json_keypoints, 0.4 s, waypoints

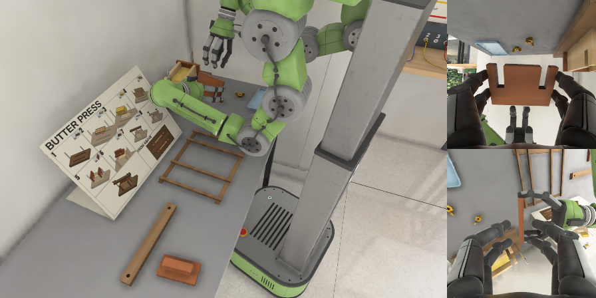R 403 -1 239, -2 45 -89, -6 89 45, 34, tips 18 -25 147, 18 25 147, -18 25 147, -18 -25 147. L 400 47 157, 6 -89 -45, 100 7 -1, 106, tips 19 62 147, 18 -60 147, -18 -61 147, -18 61 147. Base. Camera -200 742 819, 41 -54 -74, -79 -61 0
{"right": {"points": [405.8, -54.7, 345.8, 404.6, -25.1, 226.5, 401.6, 23.1, 250.7], "thumb": [18.5, -24.9, 146.6], "index": [18.4, 25.2, 146.8], "middle": [-18.4, 24.9, 147.0], "ring": [-18.4, -24.7, 146.5]}, "left": {"points": [393.6, 154.2, 210.8, 463.4, 51.5, 156.2, 337.4, 42.7, 157.9], "thumb": [18.6, 61.9, 147.3], "index": [18.4, -60.3, 147.1], "middle": [-18.4, -61.0, 147.4], "ring": [-18.4, 61.1, 147.5]}, "base": [0.0, 0.0, 0.000]}

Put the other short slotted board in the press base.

{"right": {"points": [405.6, -45.8, 328.7, 402.9, -0.6, 217.2, 401.9, 17.9, 226.6], "thumb": [18.5, -7.2, 141.7], "index": [18.4, 0.7, 139.4], "middle": [-18.4, 0.3, 139.1], "ring": [-18.4, -0.9, 139.2]}, "left": {"points": [393.7, 154.0, 211.1, 456.0, 50.8, 156.6, 345.1, 43.0, 158.1], "thumb": [18.6, 44.8, 149.3], "index": [18.4, -31.7, 147.6], "middle": [-18.4, -33.6, 148.6], "ring": [-18.4, 31.1, 149.1]}}
